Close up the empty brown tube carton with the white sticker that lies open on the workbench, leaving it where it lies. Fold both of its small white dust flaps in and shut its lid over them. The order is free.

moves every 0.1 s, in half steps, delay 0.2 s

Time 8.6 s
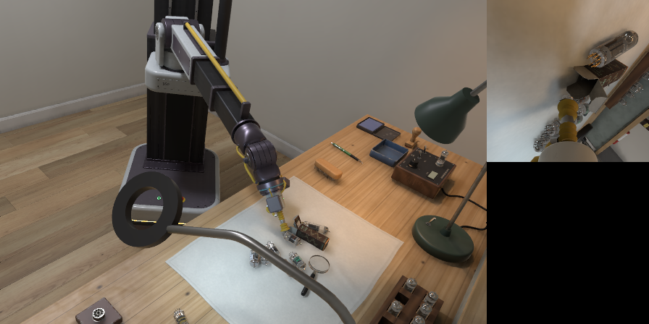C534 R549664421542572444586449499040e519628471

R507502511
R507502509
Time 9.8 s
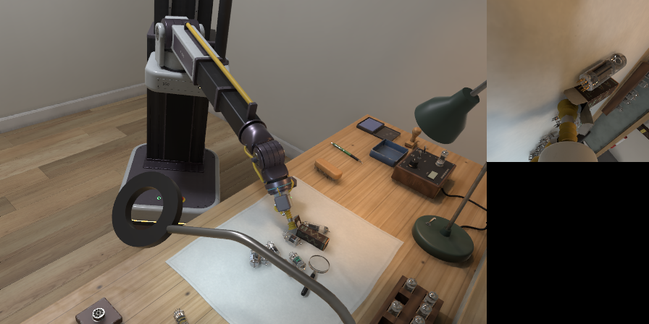C534 R554665425542572444586449499040e524629474

R504502500
R491498509502500498500
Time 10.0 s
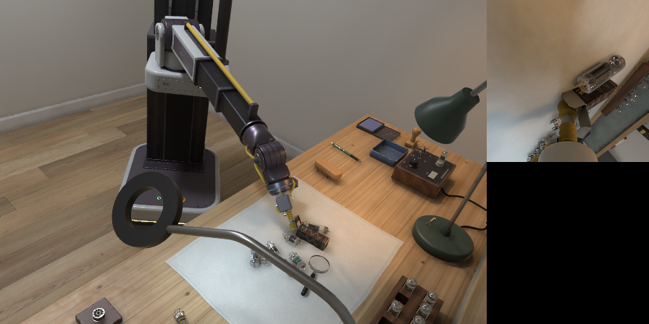C534 R555666425542572444586449499040e524629474

R476494518506498497500
R471492527513494489500
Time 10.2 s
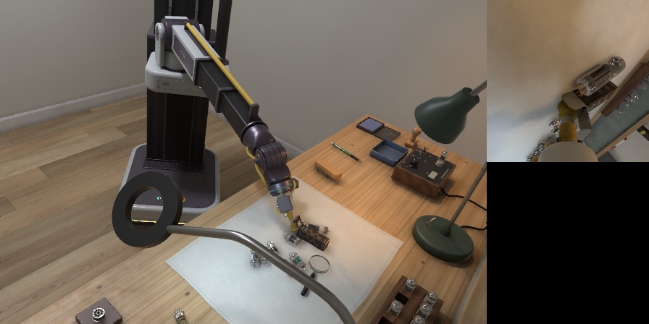C534 R555666425542572444586449499040e524629474

R481492532520490484500
R499492534524488480500
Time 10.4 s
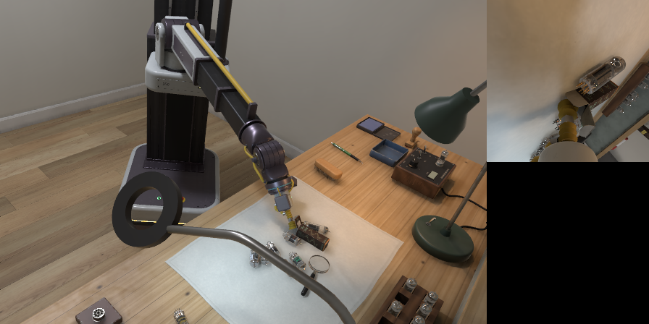C534 R552665427544573447585448498040e520628475

R515492532526488480500
R528496521526486478500
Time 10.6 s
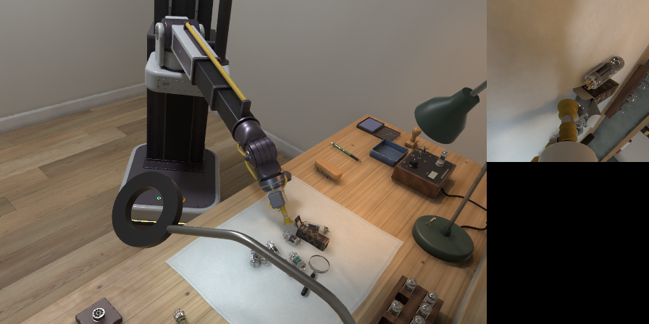C534 R551664430550573454582442497040e517627475

R533498507524488480500
R524500498515492487500
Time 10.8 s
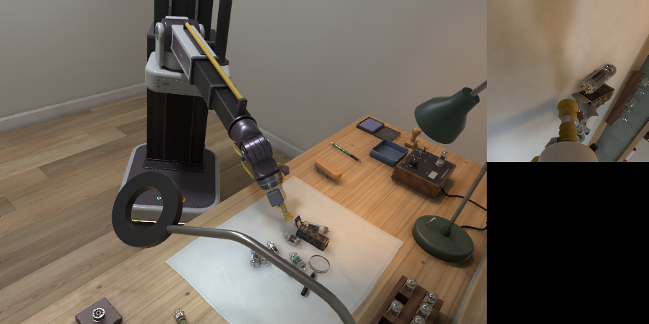C534 R553664433557573463578437495040e516627473

hold
hold
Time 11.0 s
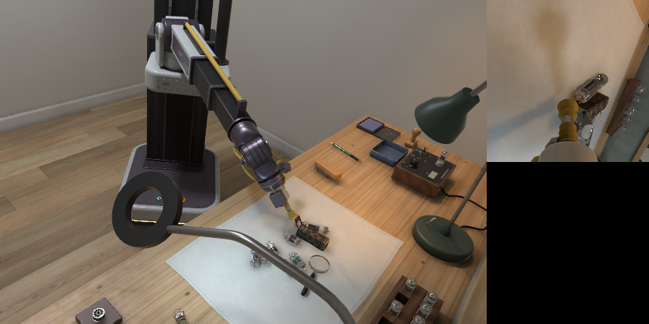C534 R556664434564572472573432493040e517628470

hold
R502500498500502500500
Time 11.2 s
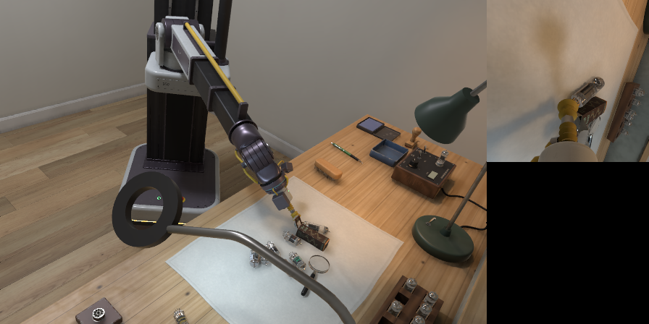C534 R557664434564572473573432493040e517628470

R504500496498504502500
R501502492498504502500
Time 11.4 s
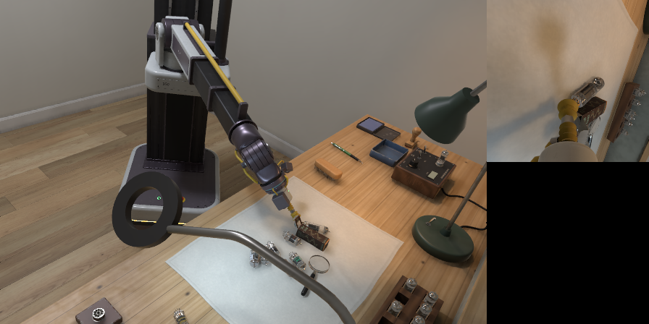C534 R557664433564572472573432493040e517628470

R493502491
R491502491
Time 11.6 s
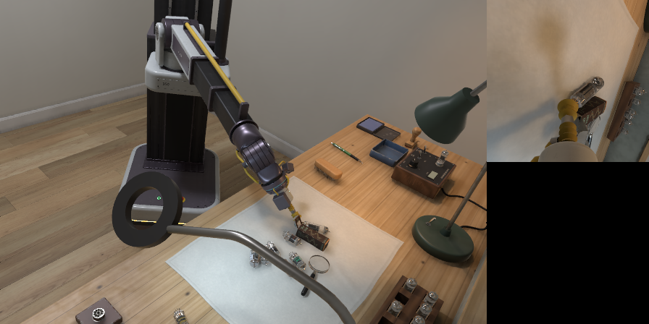C534 R557664433563572471573433492040e517628470

R493502493
R495502491
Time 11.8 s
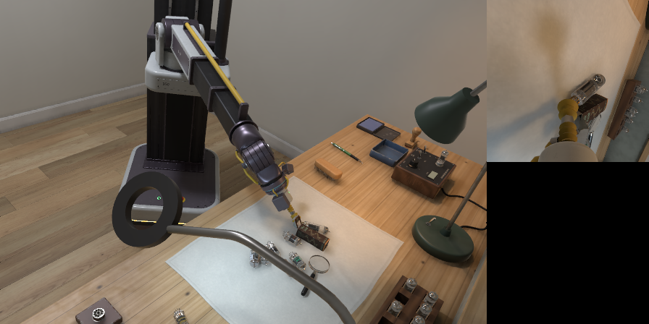C534 R556664432563572470573433492040e517628469

R495502489
R497502490
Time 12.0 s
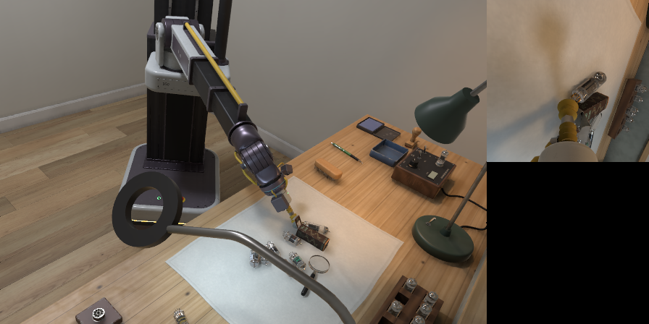C534 R555664431563572471573433492040e516628468

R497502490
R497502490
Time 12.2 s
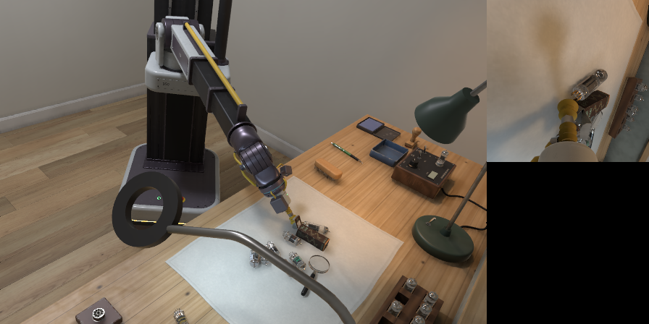C534 R555664430563572471573433492040e516628467

R499502490
R499502490
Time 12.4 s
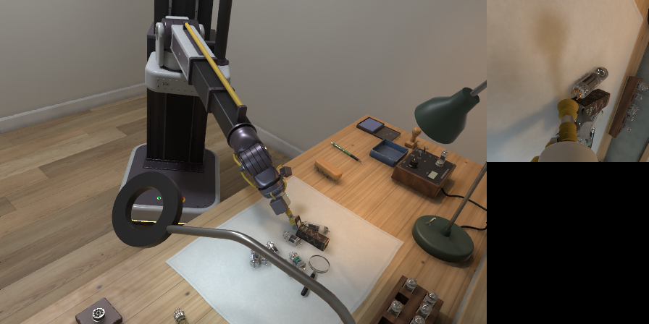C534 R555665429563572471573433492040e516628466

R501502490
R501502492
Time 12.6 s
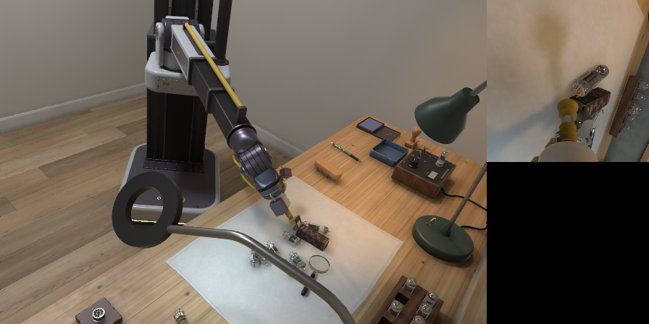C534 R555665428563572471573433492040e516629465

R501502492
R503502492
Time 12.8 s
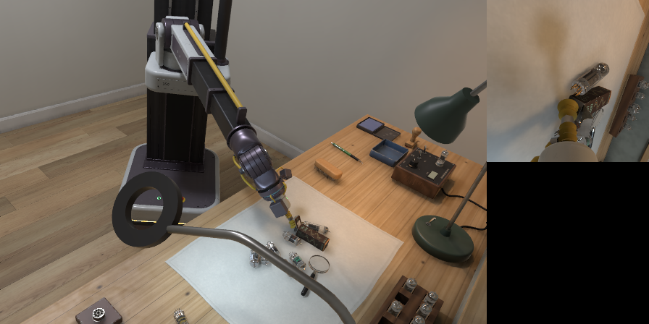C534 R555665427563572471573433492040e516629464

R503504492
R505504494
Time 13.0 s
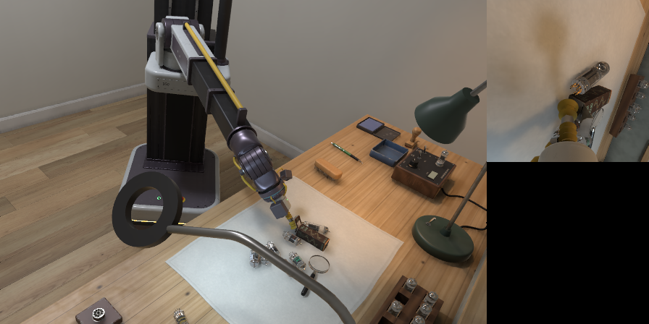C534 R555665426563572471573433492040e516629464

hold
R492498503503500506500
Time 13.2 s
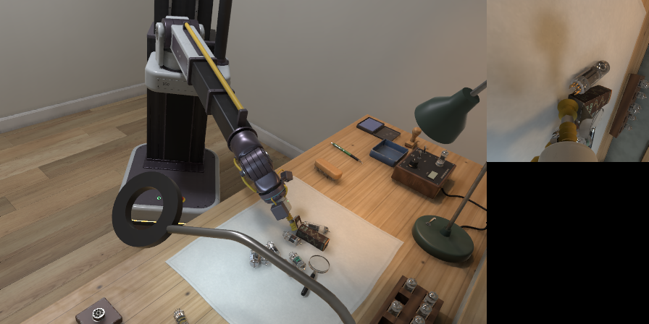C534 R556666426563572471573433492040e517629463

R481494510507500515500
R476488516510500523500
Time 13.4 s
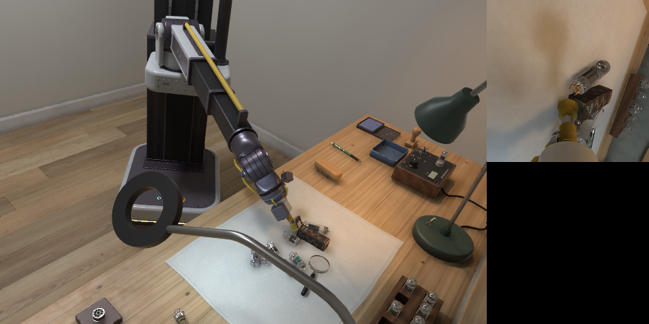C534 R555666426562573471574434492040e517629463

R478484516513500531500
R481480514515502534500
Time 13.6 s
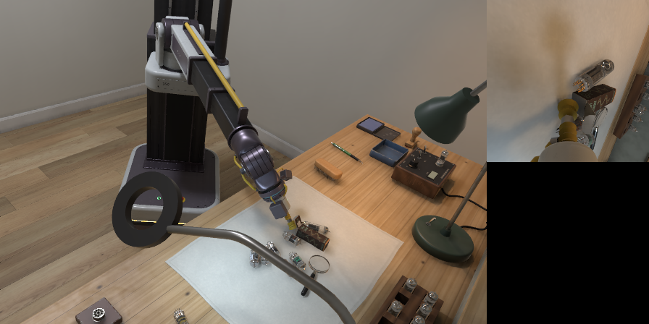C534 R553665427556578474579440490040e517626463

R485476511515502536500
R489472507515500536500
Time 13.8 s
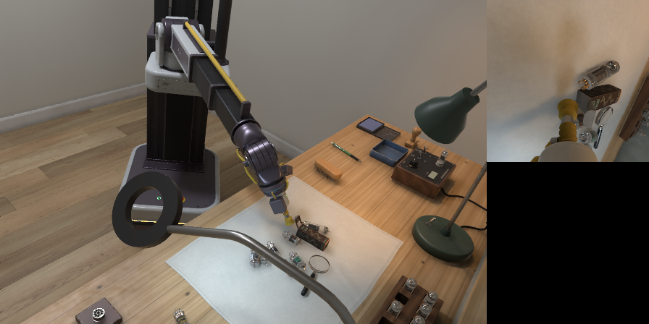C534 R551663429546586477586450486040e519621463

R496470502515500536500
R502470496515502536500
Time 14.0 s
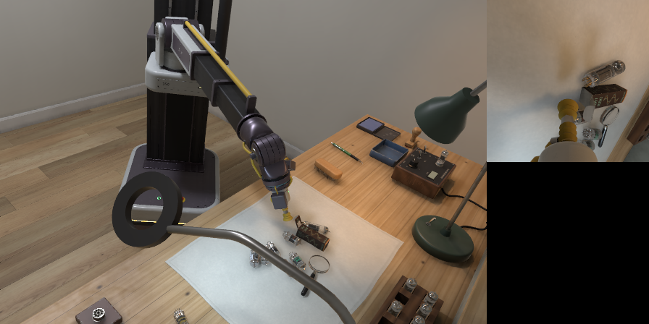C534 R550660430535592482591462484040e523616461

R507472495513502533500
R506484497508500521500
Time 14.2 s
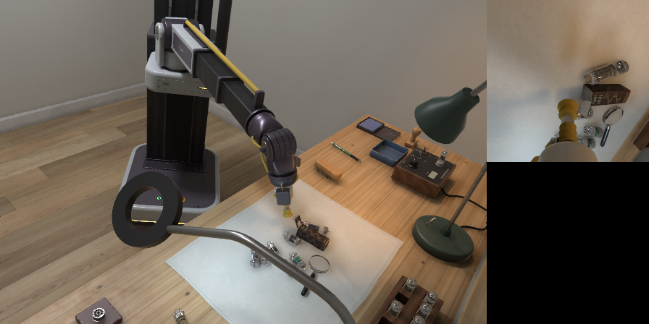C534 R549657429523596486595474482040e528611459

R502492498
hold
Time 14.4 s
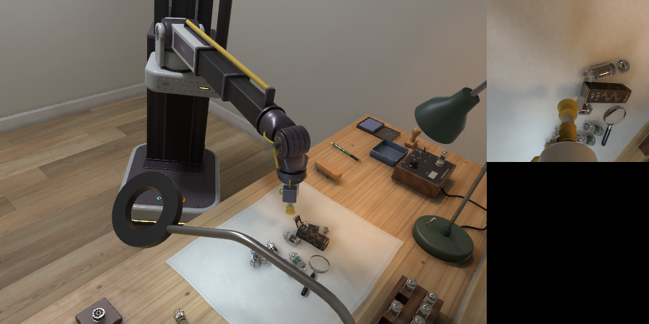C534 R550655429515598490597483481040e533609456

hold
hold
